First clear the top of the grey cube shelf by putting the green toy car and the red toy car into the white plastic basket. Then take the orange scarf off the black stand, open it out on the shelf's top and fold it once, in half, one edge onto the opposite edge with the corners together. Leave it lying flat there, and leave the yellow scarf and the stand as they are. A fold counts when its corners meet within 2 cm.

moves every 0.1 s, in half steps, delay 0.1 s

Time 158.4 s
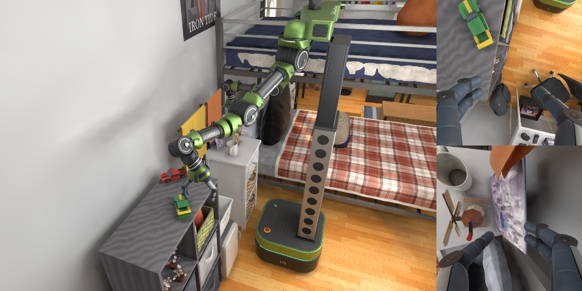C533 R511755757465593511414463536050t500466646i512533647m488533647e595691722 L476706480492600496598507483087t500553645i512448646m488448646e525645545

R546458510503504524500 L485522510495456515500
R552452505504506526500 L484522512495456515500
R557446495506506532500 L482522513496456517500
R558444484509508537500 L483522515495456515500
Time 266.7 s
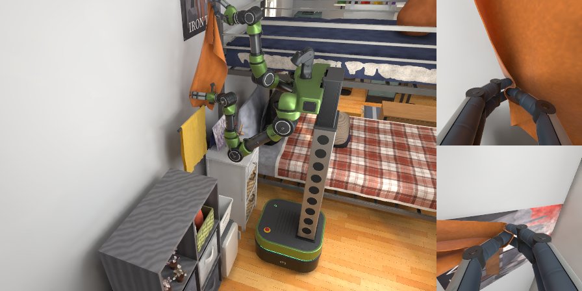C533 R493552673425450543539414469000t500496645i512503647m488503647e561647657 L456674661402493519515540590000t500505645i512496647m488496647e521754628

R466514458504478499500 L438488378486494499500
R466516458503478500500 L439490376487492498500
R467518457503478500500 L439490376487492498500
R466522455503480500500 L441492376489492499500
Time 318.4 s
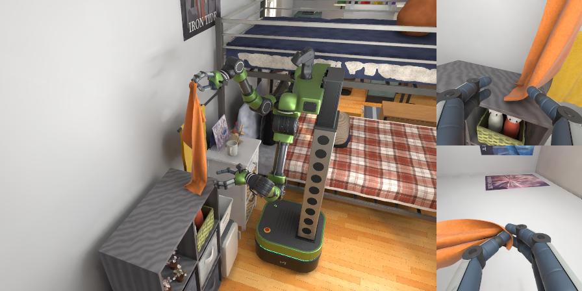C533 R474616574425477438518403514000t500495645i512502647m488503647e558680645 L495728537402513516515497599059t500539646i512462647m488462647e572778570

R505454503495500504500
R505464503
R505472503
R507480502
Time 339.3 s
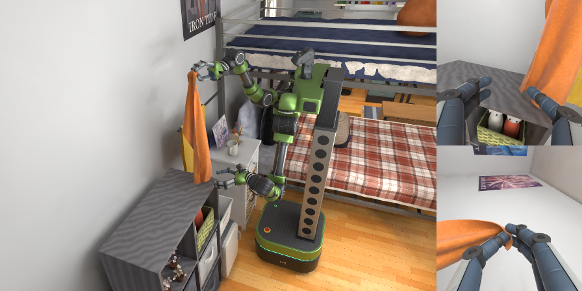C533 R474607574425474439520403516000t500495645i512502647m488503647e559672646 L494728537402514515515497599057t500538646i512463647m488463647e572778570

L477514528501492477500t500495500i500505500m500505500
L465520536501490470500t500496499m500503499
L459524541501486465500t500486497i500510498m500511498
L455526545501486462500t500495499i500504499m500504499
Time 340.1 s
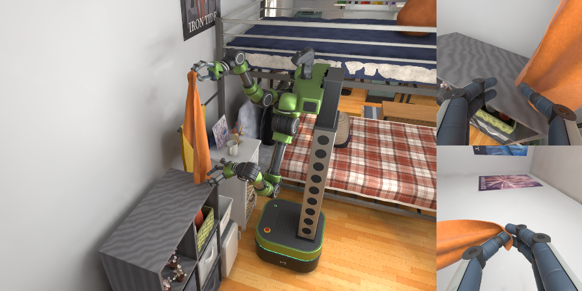C533 R474607574425474439520403516000t500495645i512502647m488503647e559672646 L481737548412548503500492600042t500530646i512471646m488471647e563777573

L462508517500494482500
L464504510499496487500
L465504509499498490500
L470502505501498492500
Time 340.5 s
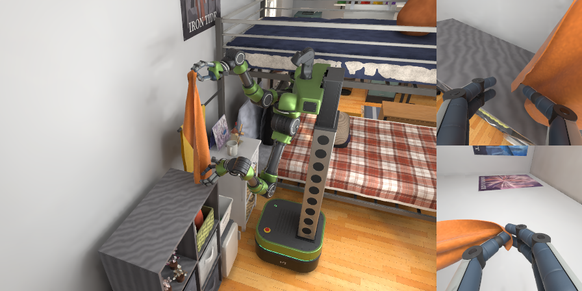C533 R474607574425474439520403516000t500495645i512502647m488503647e559672646 L474739551418557501495492600043t500531646i512470647m488470647e557775572

L476502506499498493500
L483500505
L489500502500500497500
L494498502
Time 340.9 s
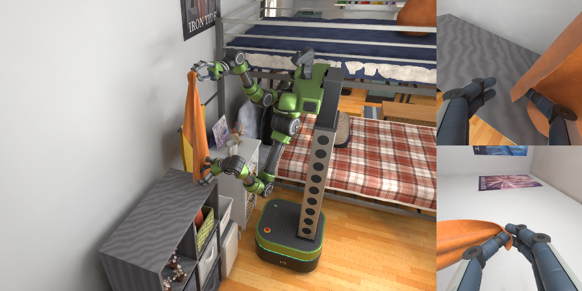C533 R474607574425474439520403516000t500495645i512502647m488503647e559672646 L470740551420560500494493600043t500531646i512470647m488470647e554774572

hold
hold
hold
hold
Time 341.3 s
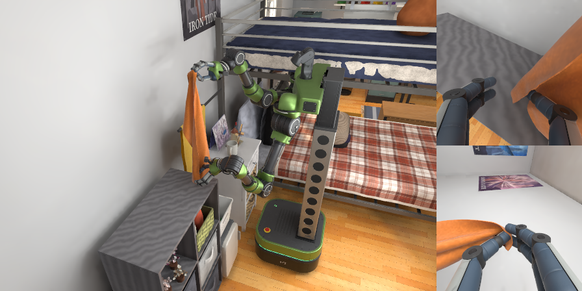C533 R474607574425474439520403516000t500495645i512502647m488503647e559672646 L469740552421561500494492600043t500531646i512470647m488470647e554774572

hold
hold
hold
hold
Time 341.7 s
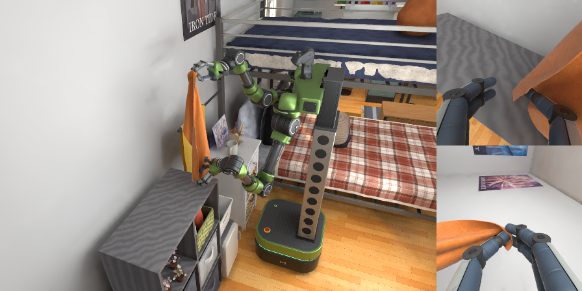C533 R474607574425474439520403516000t500495645i512502647m488503647e559672646 L469740552421561500494492600043t500531646i512470647m488470647e554774572

hold
hold
hold
hold
hold
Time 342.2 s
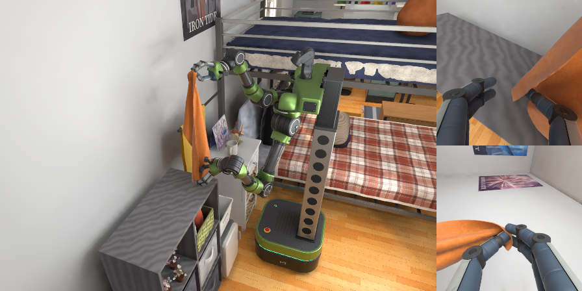C533 R474607574425474439520403516000t500495645i512502647m488503647e559672646 L469740552421561500494492600043t500531646i512470647m488470647e554774572

hold
hold
hold
hold
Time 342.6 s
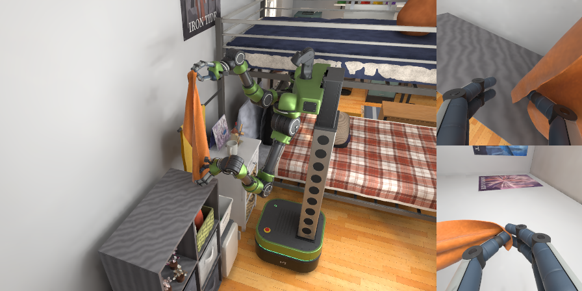C533 R474607574425474439520403516000t500495645i512502647m488503647e559672646 L469740552421561500494492600043t500531646i512470647m488470647e554774572

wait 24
L503498503t500497500i500502500m500503500
L500498506t500494500i500505500m500505500
L498498507m500505500
L497498508t500494500i500505500m500505500
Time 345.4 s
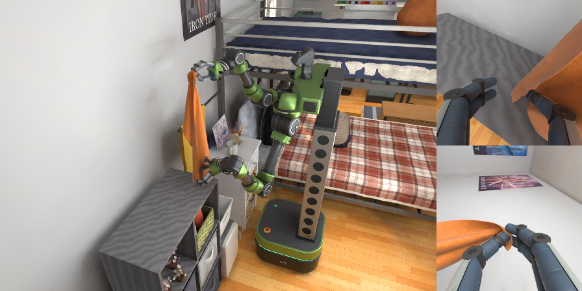C533 R474607574425474439520403516000t500495645i512502647m488503647e559672646 L469740552421561500495492600037t500527646i512473647m488473647e554774572

L498496507t500494500i500505500m500505500
L499496508t500494500i500505500m500505500
L501496507t500494500i500505500m500505500
L502498509t500494500i500505500m500505500
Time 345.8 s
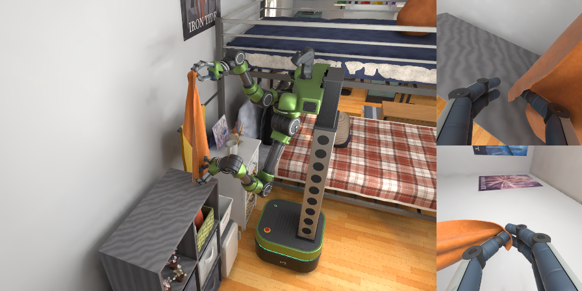C533 R474607574425474439520403516000t500495645i512502647m488503647e559672646 L468739553421561500494492600024t500520646i512479647m488479647e553774573

Lt500494500i500505500m500505500
L504498507t500494500i500505500m500505500
L502496506t500494500i500505500m500505500
L502496506t500494500i500505500m500505500
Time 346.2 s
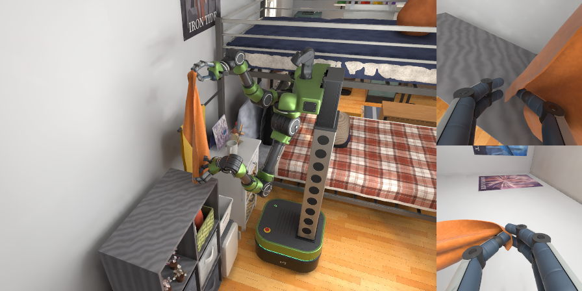C533 R474607574425474439520403516000t500495645i512502647m488503647e559672646 L468740554421561500494492600012t500513646i512484647m488485647e553774573

L502496506t500494500i500505500m500505500
L502498506t500494500i500505500m500505500
Lt500494500i500505500m500505500
L503498503t500494500i500505500m500505500
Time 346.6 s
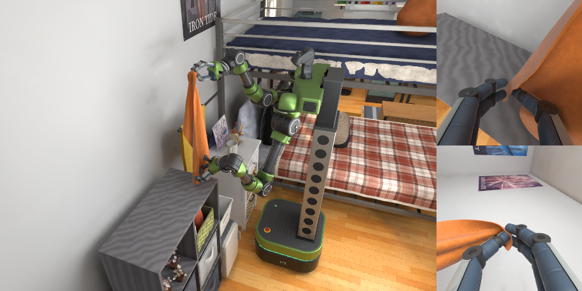C533 R474607574425474439520403516000t500495645i512502647m488503647e559672646 L468739555421561500494492600000t500506646i512490647m488490647e553774574

Li500505500m500506500
Li500506499m500506499
Lt500497499i500507499m500508499
Li500508499
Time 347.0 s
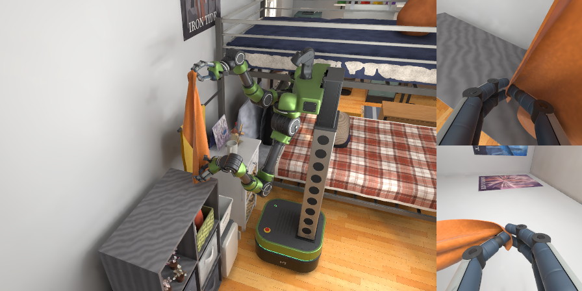C533 R474607574425474439520403516000t500495645i512502647m488503647e559672646 L468739555421561500494492600000t500506647i512493648m488494648e553774574

Lt500490495i500508496m500508496
Lt500477487i500518491m500518491
Lt500467477i500526484m500526484
Lt500465475i500528483m500528483
hold
Lt500467476i500527484
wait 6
R504500505 L498496491496500501500
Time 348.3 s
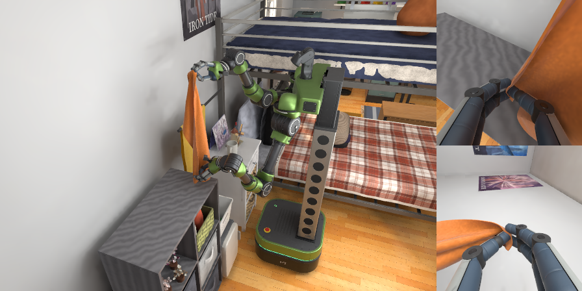C533 R474607574425474439520403516000t500495645i512502647m488503647e559672646 L468739555421561500494492600000t500503646i512495647m488496647e553774574

R505502509 L490492480491498502500
R503506516502502499500 L477486462484498503500
R503510521502506496500 L465482445479496503500
R500516527503508495500 L454478426471496504500
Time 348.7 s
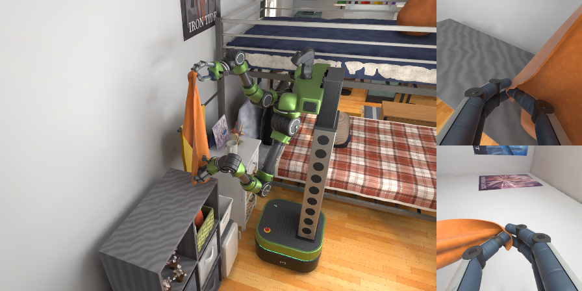C533 R474608576424475440519403515000t500495645i512502647m488503647e558674646 L464738549420559495494500600000t500503646i512495647m488496647e550772571

R498520528505508493500 L445476410467496505500
R494526532506508492500 L438472400463496503500
R491530532505510490500 L434470398460496503500
R488536532505510490500 L434468398459498502500
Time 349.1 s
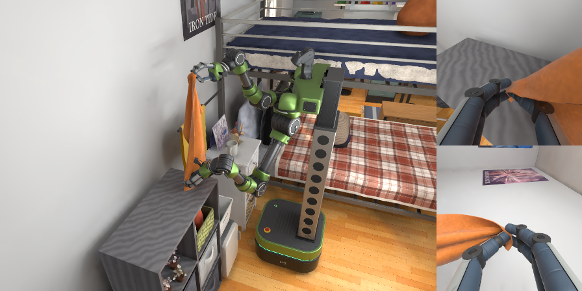C533 R472612581420481443515402512000t500495645i512502647m488503647e557677647 L454734533419555482492520598000t500503646i512495647m488496647e542764564

R487540530505510490500 L434464398459498502500
R485542529505510490500 L436460397457498500500
R486548526505510490500 L436456397456498499500
R486552523505510490500 L437452401456498499500i500526485
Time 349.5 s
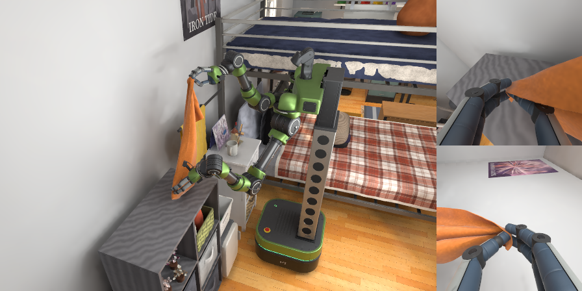C533 R469620586416487447510401508000t500495645i512502647m488503647e556681647 L442728514419549469491543590000t500503646i512495647m488496647e534754557

R484556522505510490500 L438448402456498499500
R482562519505510490500 L440446404456498499500
R480566517505510490500 L439444407455498497500
R479574513506510489500 L442442410453498498500
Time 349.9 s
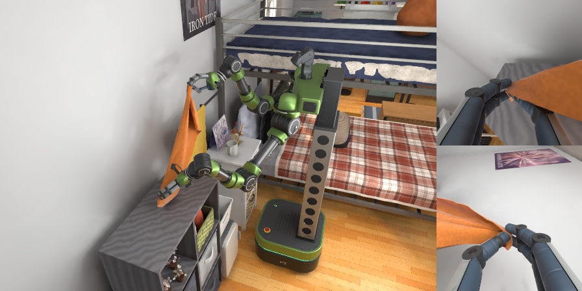C533 R465631589413494452505400505000t500495645i512502647m488503647e555687648 L431719497420541457492564576000t500503646i512496646m488496647e527741551

R480578510506510489500 L445440416453500498500
R478584506506510489500 L447442419453500498500
R479586503505510490500 L448444423455500497500
R476592500505510490500 L452446427455498497500
